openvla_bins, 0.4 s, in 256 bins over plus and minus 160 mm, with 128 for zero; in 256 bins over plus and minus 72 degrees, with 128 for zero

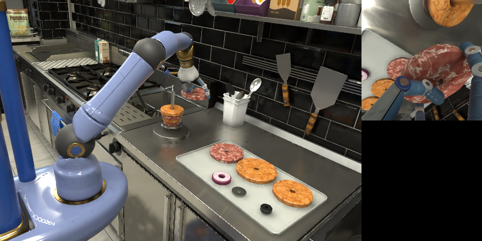R 45 -111 1275, 13 80 58, 65 -51 56, 104, tips 0 25 107, 69 34 148, -70 34 147. Base. Camera 673, 6 -91 -41

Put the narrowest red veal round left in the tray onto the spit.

77 87 163 128 123 126 160 128 128 128 128 128 128 128 128 128 128 128 128
